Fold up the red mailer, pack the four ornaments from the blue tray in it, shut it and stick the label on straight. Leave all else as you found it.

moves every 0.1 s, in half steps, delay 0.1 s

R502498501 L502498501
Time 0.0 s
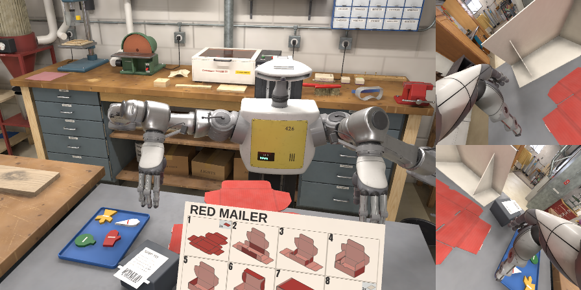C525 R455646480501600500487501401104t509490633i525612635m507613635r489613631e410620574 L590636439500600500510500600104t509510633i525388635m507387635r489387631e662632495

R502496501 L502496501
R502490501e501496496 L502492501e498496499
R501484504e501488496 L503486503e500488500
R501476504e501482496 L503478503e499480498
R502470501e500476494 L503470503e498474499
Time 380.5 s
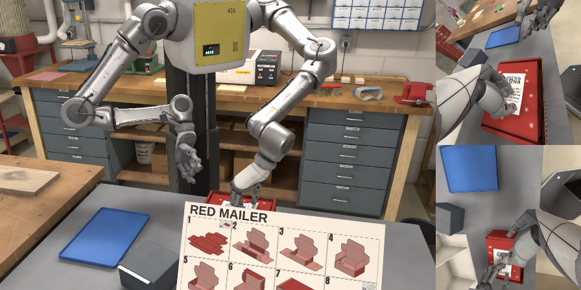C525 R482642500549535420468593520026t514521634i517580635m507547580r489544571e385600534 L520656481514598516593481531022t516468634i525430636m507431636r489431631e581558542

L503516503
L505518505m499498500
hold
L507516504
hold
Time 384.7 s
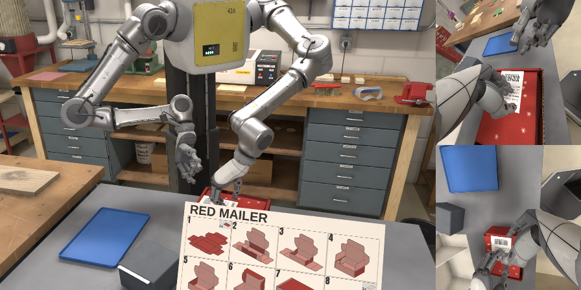C525 R482642500549535420468592521027t514521634i517581635m507547580r489544571e385600534 L507655486514598516593482532026t516468634i525427637m507424637r488426632e576556539

R492488529t500497500i500503500 L557458511499498502500t499503500m500501499r500500499
R492488529t500499500i500501500 L569466508497496505500i500499499m499504498
R493488527t499495500i500505500 L579472509498494507500t499505500i500495500m499501499r500495500
R492488525t500499500i500501500 L586478509498492507500t500502500i500498500m499502499r500498500
R491488527t499496500i500504500 L585480507498492507500t499504500i500496500m500497499r500496500e568490541
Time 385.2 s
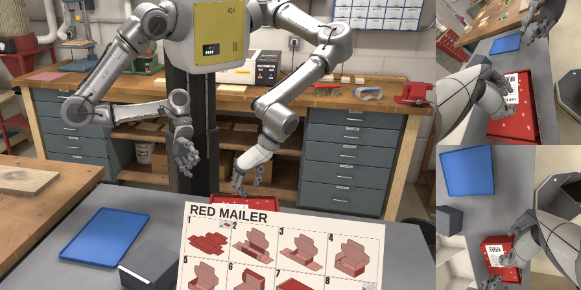C525 R479639507549535420468593520035t513516634i516586635m507547580r489544571e383600538 L525644487510599514593486535032t515473634i525426636m506424636r489425631e592547544

R491488527t499494500i500506500 L585480507496492507500t500501500i500499500m500499500r500499500e564492542
R495492518t499491500i500509500 L586480509496492507500t499504500i500496500m500496500r500496500e563496547
Rt498490500i500510500 L587480513496490507500t500502500i500498500m500499500r500499500e562496549
Rt499491500i500509500 L588480511498490509500t499505500i500496500m500496500r500496500e556500551
L588480509498492509500t500501500i500499500m500499500r500499500e549504551
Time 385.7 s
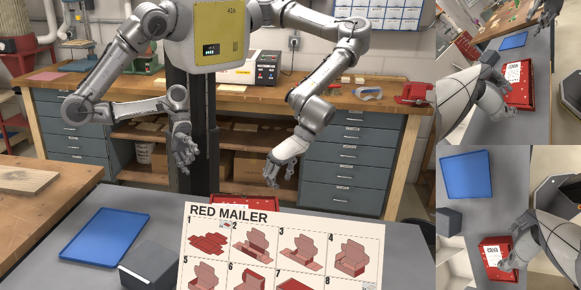C525 R478637511549535420468593520049t511506634i516596635m507547580r489544571e382600541 L546639489503599510590493542038t514476634i525422636m506422635r489421631e611544557

L588480509496492507500t499504500i500496500m500496500r500496500e545508550
L582482510496492507500t499506500i500494500m500494500r500494500e540506547
L550488509t499509500i500491500m500491500r500491500e523504529
L516494504t498510500i500490500m500490500r500489500
Lt498511500i500489500m500490500r500489500
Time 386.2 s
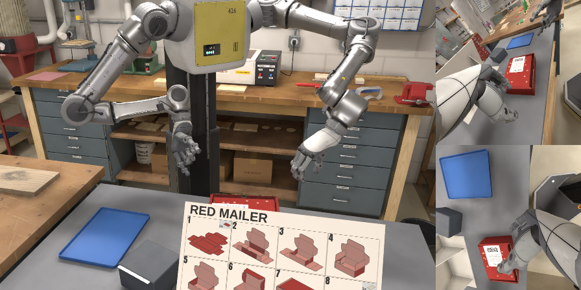C525 R478637512549535420468592520057t510501634i516601635m507547580r489544571e382600541 L567635490495600507587501549057t513486634i525412636m506412635r488412631e623545569

Lt499507500m500493500
hold
hold
R499498504
R500498506
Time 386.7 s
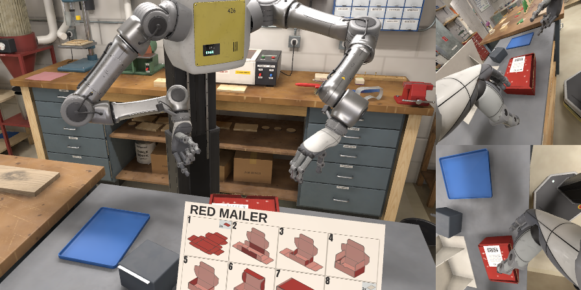C525 R478637511549535420468593520057t510501634i516601635m507547580r489544571e382600541 L566635490495600507587501549074t511494634i525403636m506404635r488403631e623545569

hold
hold
hold
R522502483508500500500t500501500i500497500e521520502 L470504496495500491500t500497500i500503500m500503500r500503500
R546504464516498500500t501504500i500495500e542532486 L440512486493502481500t501494500i500506500m500505500r500507500
R550506457520496498500t501508500i500495500e549524459 L428516481490502478500t501491500i500509500m500505500r500505500
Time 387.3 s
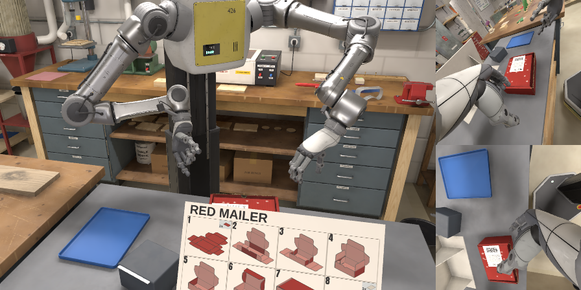C525 R480638510549537421468592523057t510501634i516601635m507547580r489544571e383602542 L564635490498600506587499549073t511494634i525404636m506404635r488404631e621544567

R546508458521496500500t502509500i500495500e547514445 L430518480490502480500t501496500i500505500m500506500r500505500
R547508460521496500500t502509500i500493500e546508441 L431514484490502480500t501495500i500504500m500507500r500505500
R549506461520496498500t501508500e546504443 L434512485488502480500t501496500i500506500m500506500r500506500e454510461
R550508465518496499500t501507500i500493500e546504448 L434512487488502480500t501493500i500509500m500507500r500508500e456530469
R549512468515496500500t500502500e548506455 L435514489490502478500t501491500i500510500m500508500r500509500
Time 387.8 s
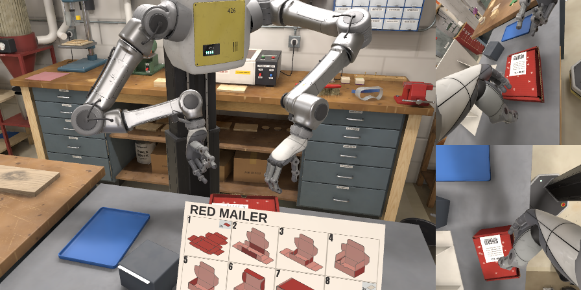C525 R492641500552549430468587537041t512513634i516592635m507547580r489544571e396606529 L548639484516599499587486548056t513485634i525413636m506414635r488412631e608539553

R545524477508498500500t500501500i500495500 L436516487490502478500t502490500i500510500m500510500r500510500
R538534487504500501500i500496500 L436518487488504480500t502490500i500506500m500510500r500510500
R528532494t500501500 L440524492492502486500t501495500i500506500m500505500r500505500
R520526498t500498500i500499500 L445532497496500493500t501497500m500504500r500504500
R511522501t500505499i500493499m500500499r500500499 L452536501497502497500t500500499m500501500
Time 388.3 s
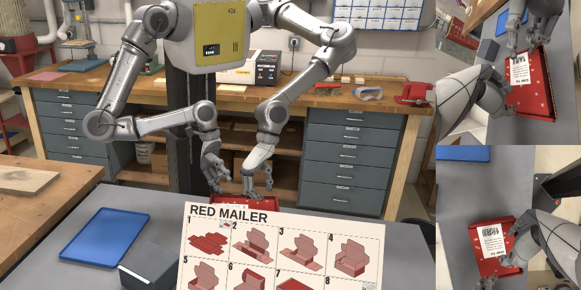C525 R505648493552556436467583545032t513517634i516583635m507547580r489544571e406609523 L530645479535593491584473548027t515471634i525428636m506428635r488428631e594548545

R505520503t500501500i500499500m499500500r500499500 L459538501t500494499i500504499m500503499
R503520503t500503500i500498500m499500500 L476534503498500501500t500498501i500501500m500501500
R502518501t500499500i500503500m500500501r500500501 L491524505t500498500i500502500m500501500
R503510503i500502500 L500518506t500494498i499504499m500503499
L502512506t500501500i500499500m500501500
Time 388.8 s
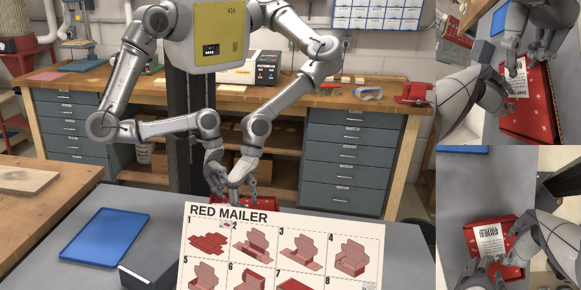C525 R506654492553556436467583545029t513519634i516581635m506547580r489543571e408610523 L522655478536593490584473548021t516468634i525432636m506430635r489430631e586558544

Ri499503500 L501508504m500499500
R499500502 L501506502
Ri499504501
Ri499505501 L503502503
Ri500506501 Li501496501
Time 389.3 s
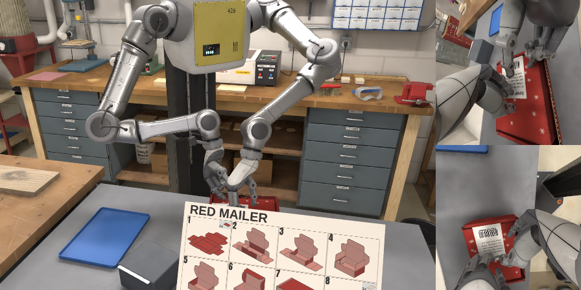C525 R506655492553556436467583545029t513518634i516580635m507547581r489544571e407610524 L521657479536593489584473548020t515468634i524433635m506430635r489430631e585560544

hold
Ri500507500 Li501495501
Ri499508500
Li501495501
R501502502i499508500 Li501494501
R501504502i499509500 L503502503i501494502
R501504502 L509504504i501494502
Ri499511501 L518504503i501494502
L523508502i501494502
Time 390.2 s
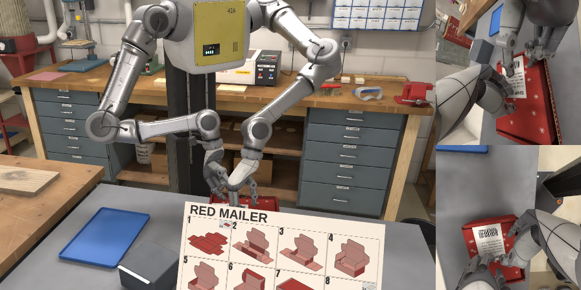C525 R506655492553556436467583545029t513518634i516579635m507547581r489544571e408610523 L522657479536593489584473548021t515469634i525432635m506430635r489430631e586560544

Ri499512501 L527510499
Ri499513501 L527510501i500495501
L529510500
Ri499514500 L529510500
Ri499515500 L527510499e504494501
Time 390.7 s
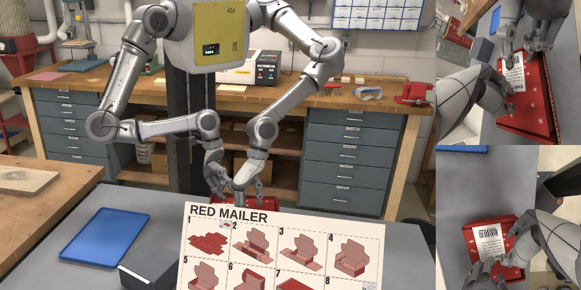C525 R506655493553556436467583545029t513518634i516580635m507547581r489544571e408610523 L526657479535593489584474547022t515469634i525430635m506430635r489430631e589559545

L527510501
Ri499516500 L527510501
L521510502i500497501
Ri499517500
hold
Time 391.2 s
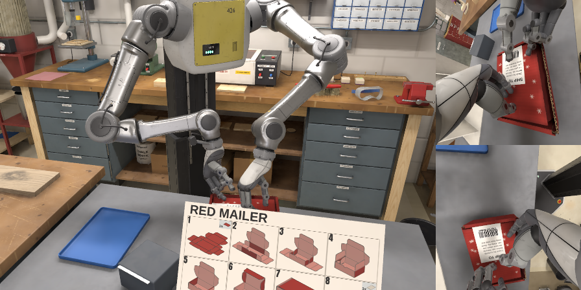C525 R506655492553556436467583545029t513518634i516580635m507547581r489544571e408610523 L530657478535593489584474547023t515469634i525429635m506430635r489430631e591557546

Ri499517500 Li501498501
Ri499518500 Li501499501
Li501499502
R501502502i499519499
R499490502 Li500499501
R498476501t500502500i499507500e499498496 L511510503
R503478481505500505500t500503500i500497500m500500499e511494480 L509510502
R511484459510500507500t501511499i502481499m500500497r500500498 L507508502
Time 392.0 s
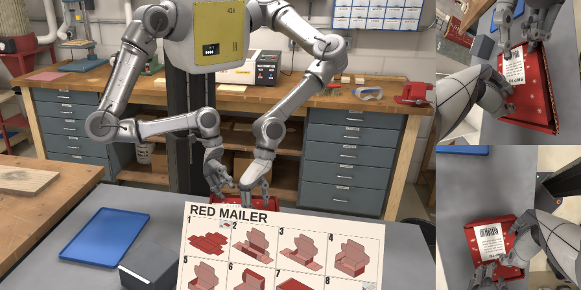C525 R506652492552556436467583545035t513519634i516592635m507547581r489544571e408610523 L530657478535593489584474548022t515469634i525431636m506430635r489430631e591557546

R514488446511500511500t501519496i502474496m500500496r500500497
R514492446511500511500t500498500i500501500m500500501r500500501
R512502461510500507500t499494501i499507501r500500502
R508514477t499494502i499505502 Li500497500
R504518491t500505499i500492499m500500499r500500499
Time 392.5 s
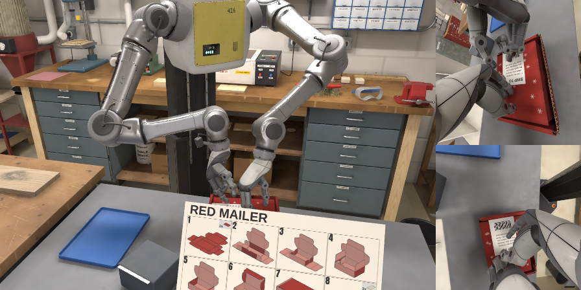C525 R509650481548565441461576552017t515528633i517576634m507547579r489543571e415606512 L530657478535593489584474547022t515469634i525431636m506430635r489430631e591557546

R501516498t500501500i500501500m500500501r500499500
R501516502i500500501m500500501r500499500
R501516502i500501501r500500501e502508508 Li501497501
R501510502
Ri499502500
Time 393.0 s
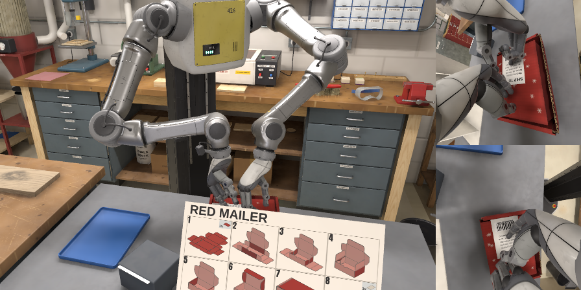C525 R509656479548566442460575553019t515526634i517574635m507547580r489543571e415606512 L530657478535593489584474548022t515469634i525431635m506430635r489430631e591557546

R500494500
R502484499i499504500
R502478501
R502480501 Li500496501
R502486501
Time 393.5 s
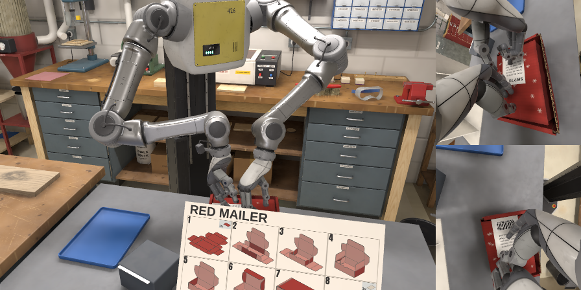C525 R509654478547567442460575553020t514525634i516576635m507547581r489543572e415606512 L530657478535593489584474548022t515469634i525431635m506430635r489430631e591557546

Ri500499500
hold
hold
hold
R484500502
R468500503 Li501496502
